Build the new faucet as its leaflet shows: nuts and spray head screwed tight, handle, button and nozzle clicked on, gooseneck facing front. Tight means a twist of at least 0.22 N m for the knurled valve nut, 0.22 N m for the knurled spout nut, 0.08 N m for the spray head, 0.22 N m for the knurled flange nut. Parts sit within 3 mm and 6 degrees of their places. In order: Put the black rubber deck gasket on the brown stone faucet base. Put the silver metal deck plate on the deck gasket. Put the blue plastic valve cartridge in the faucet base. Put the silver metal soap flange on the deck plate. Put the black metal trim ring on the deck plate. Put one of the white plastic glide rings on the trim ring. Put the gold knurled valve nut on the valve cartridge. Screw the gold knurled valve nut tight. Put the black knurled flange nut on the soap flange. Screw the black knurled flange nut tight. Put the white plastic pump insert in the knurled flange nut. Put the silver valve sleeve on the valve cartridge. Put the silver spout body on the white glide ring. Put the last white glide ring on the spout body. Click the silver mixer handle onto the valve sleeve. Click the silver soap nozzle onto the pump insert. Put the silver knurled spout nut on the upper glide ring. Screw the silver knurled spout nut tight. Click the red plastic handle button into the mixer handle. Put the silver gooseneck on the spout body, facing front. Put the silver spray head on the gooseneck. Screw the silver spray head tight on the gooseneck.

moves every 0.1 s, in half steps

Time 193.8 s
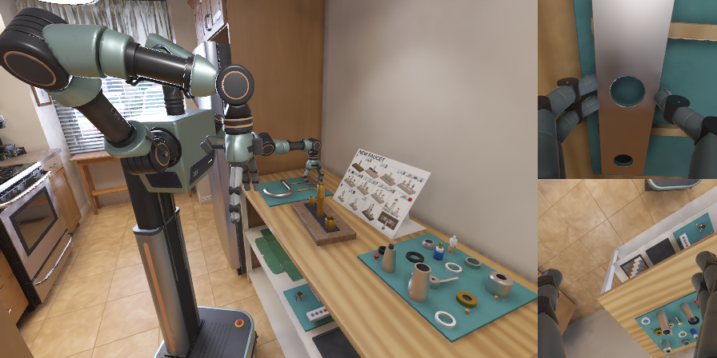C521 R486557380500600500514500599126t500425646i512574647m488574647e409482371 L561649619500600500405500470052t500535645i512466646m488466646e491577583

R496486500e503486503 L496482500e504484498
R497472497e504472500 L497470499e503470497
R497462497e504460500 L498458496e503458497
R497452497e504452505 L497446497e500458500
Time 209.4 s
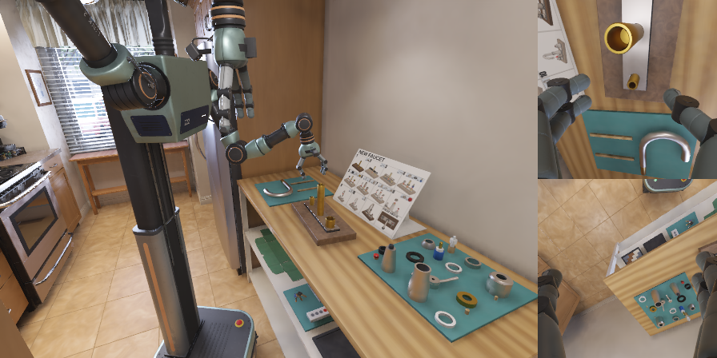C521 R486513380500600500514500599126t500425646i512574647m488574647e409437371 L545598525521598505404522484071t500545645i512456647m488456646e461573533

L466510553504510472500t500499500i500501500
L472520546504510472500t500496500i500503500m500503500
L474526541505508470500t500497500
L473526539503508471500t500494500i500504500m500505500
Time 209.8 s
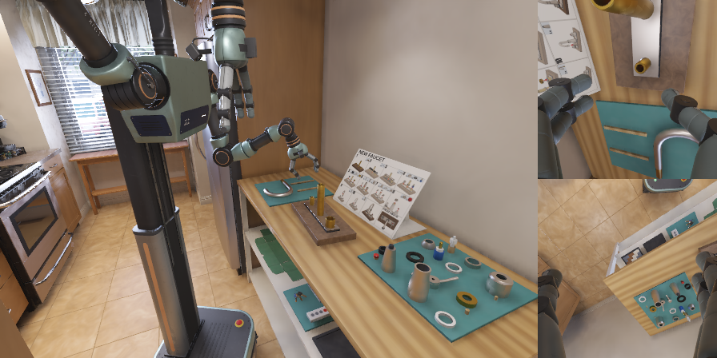C521 R486513380500600500514500599126t500425646i512574647m488574647e409437371 L540602535541591505409541491067t500542645i512458647m488458646e443578545

L471526540503510471500t500498500i500502500m500502500
L471526540503510471500t500495500i500504500m500504500
L471528540504508472500t500499500i500501500m500501500
L474524537505508474500t500501500i500501500
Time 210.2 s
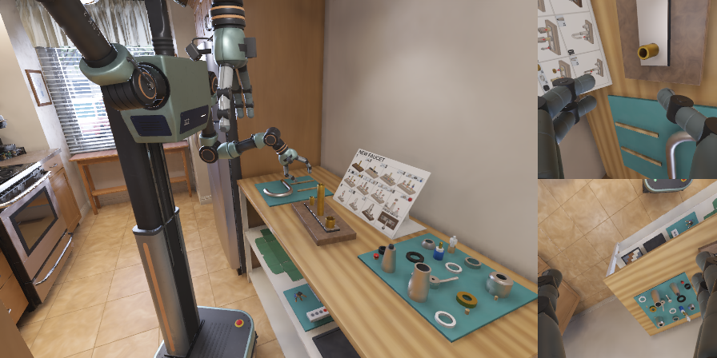C521 R486513380500600500514500599126t500425646i512574647m488574647e409437371 L535607543559581504419559498059t500538645i512461647m488462646e425576560

L480520530503508477500t500501500i500501500
L483516522501506482500
L487512516501504487500
hold
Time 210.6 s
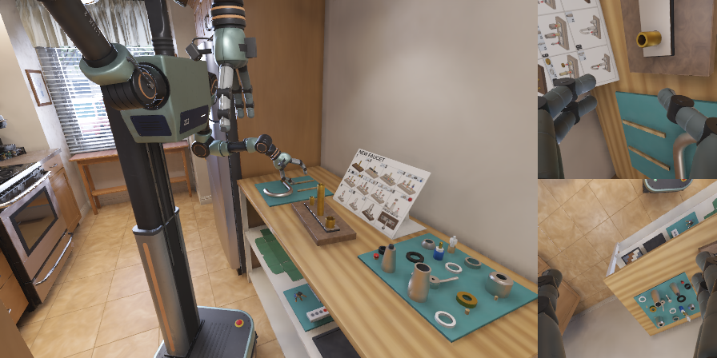C521 R486513380500600500514500599126t500425646i512574647m488574647e409437371 L532611548569572502428569502060t500539645i512462647m488462646e415572569

L495500504
L498498501
hold
hold
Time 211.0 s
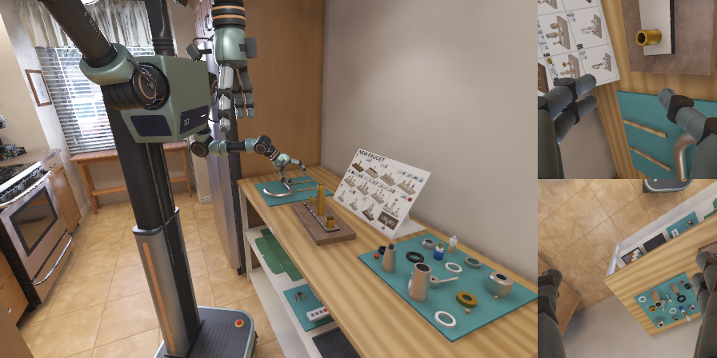C521 R486513380500600500514500599126t500425646i512574647m488574647e409437371 L531611548570572503428570503060t500539645i512462647m488462646e414572569

B500498504
B500494511
B500488520
B500483528
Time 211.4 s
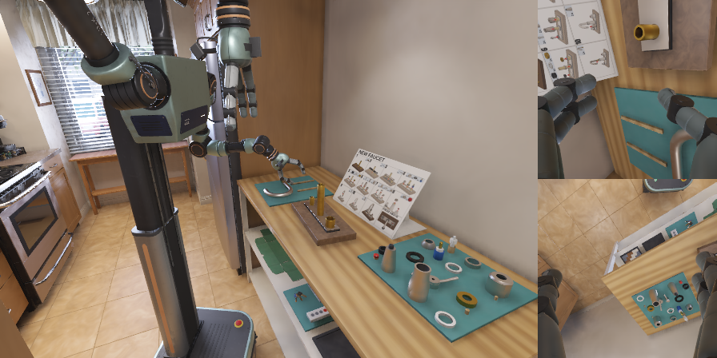C521 R489513381500600499511501599126t500425646i512574647m488574647e412437369 L529611550570572504428570500060t500539645i512462647m488462646e412572567

B500479535
B500475543
B500471550
B500466558
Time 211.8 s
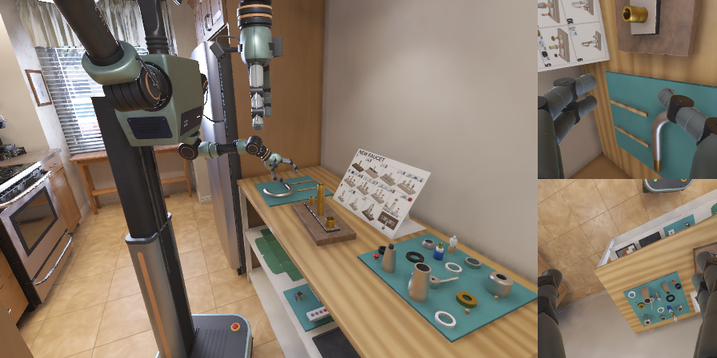C521 R498513380500600500502500600126t500425646i512574647m488574647e425437361 L521611553569572511429570494060t500539645i512462647m488462646e400572557

B501463564
B501460570
B502457575
B501456576
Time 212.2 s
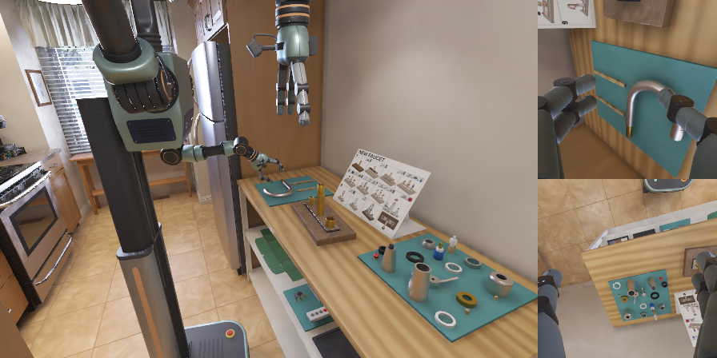C521 R516513385500600500480500598126t500425646i512574647m488574647e447437350 L502611558565572526432570478060t500539645i512462647m488462646e385572538

B502453581
B502451585
B502450586
B502451585
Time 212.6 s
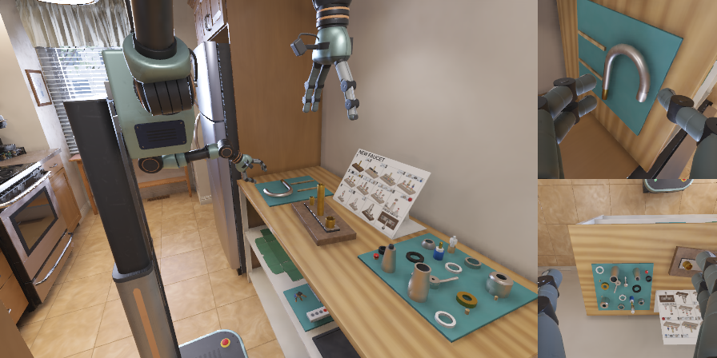C521 R536513394500600500457500590126t500425646i512574647m488574647e477437344 L480611559557571541439570463060t500539645i512462647m488462646e371572512

B503449588
B502451585
B502451585
B502453582
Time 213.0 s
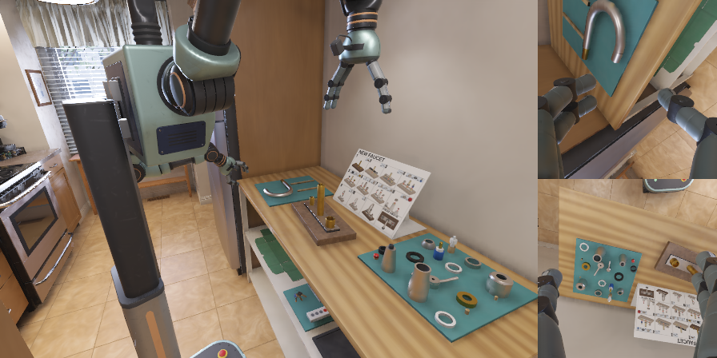C521 R551513406500600500438500579126t500425646i512574647m488574647e508437345 L461611555546572552449570450060t500539645i512462647m488462646e364572481

B502454580
B501457574
L496500502 B501458572
B501462566
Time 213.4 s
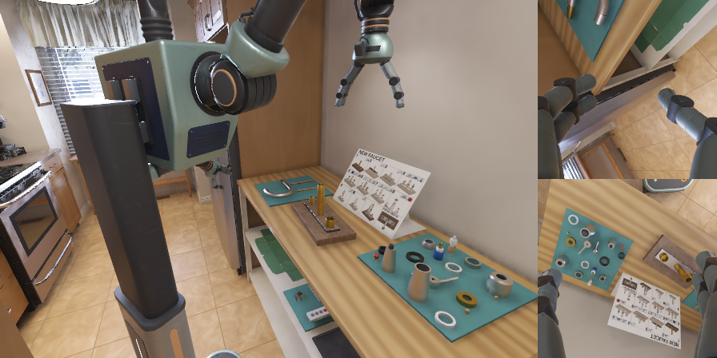C521 R564513422500600500422500563126t500425646i512574647m488574647e535437353 L442611547533572561461570440060t500539645i512462647m488462646e365572454

B501466560
B501469554
B500473547
B500477539
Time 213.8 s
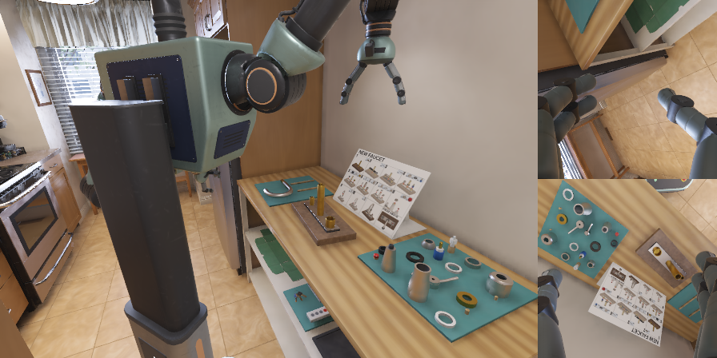C521 R571513436500600500413500549126t500425646i512574647m488574647e553437362 L430611538522572566472570434060t500539645i512462647m488462646e369572434

B500482532
B500487523
B500492515
hold
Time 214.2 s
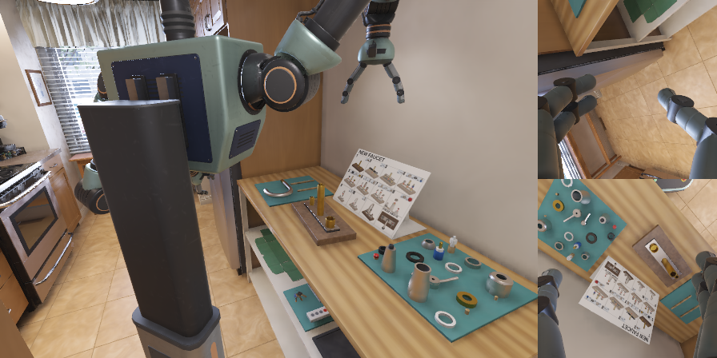C521 R574513443500600500409500541126t500425646i512574647m488574647e561437367 L424611533517572568478570432060t500539645i512462647m488462646e371572426

hold
hold
hold
hold
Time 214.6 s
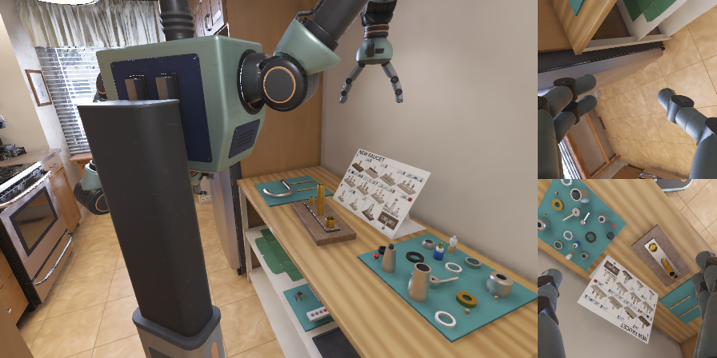C521 R573513444500600500409500541126t500425646i512574647m488574647e561437367 L423611533516572568478570432060t500539645i512462647m488462646e371572426

hold
hold
hold
R496498500501498502500
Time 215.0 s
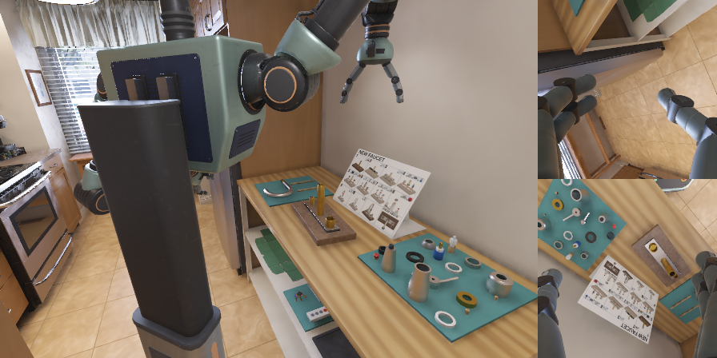C521 R573513444500600500409500541126t500425646i512574647m488574647e561437367 L423611533516572568478570432060t500539645i512462647m488462646e371572426

R496498502503496503500
R494498502504496505500
R495496504505494507500
R496496506506492510500
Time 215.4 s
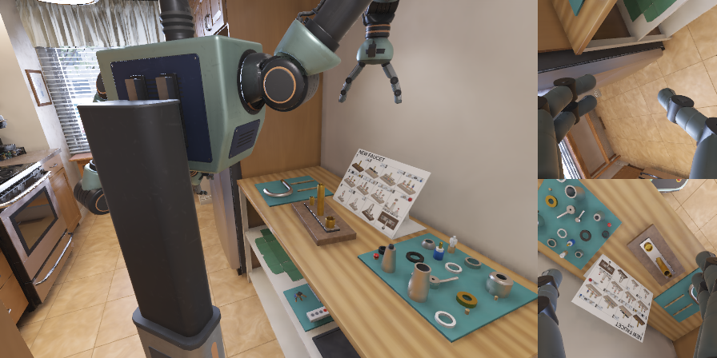C521 R573513445497600502407496537126t500425646i512574647m488574647e562438367 L423611533516572568478570432060t500539645i512462647m488462646e371572426

R495498509509490511500
R493496509510488513500
R494494511512486514500
R493494514516486517500
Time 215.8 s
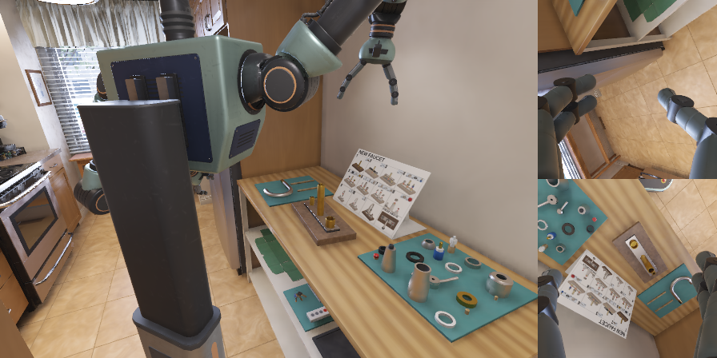C521 R572512448487599509405485529126t500425646i512574647m488574647e566442365 L423611533516572568478570432060t500539645i512462647m488462646e371572426

R493494514517484519500
R493492516518482518500
R494490518521482519500
R493486520525480520500
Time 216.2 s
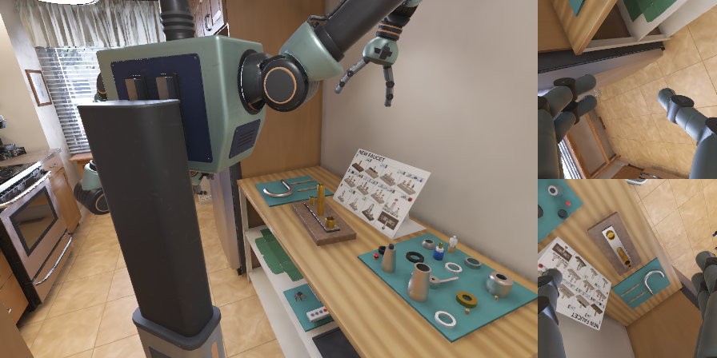C521 R570511452472594519406469514126t500425646i512574647m488574647e572450363 L423611533516572568478570432060t500539645i512462647m488462646e371572426

R495486519528480521500
R496484521531478522500
R498482520533478523500
R501480523538478523500
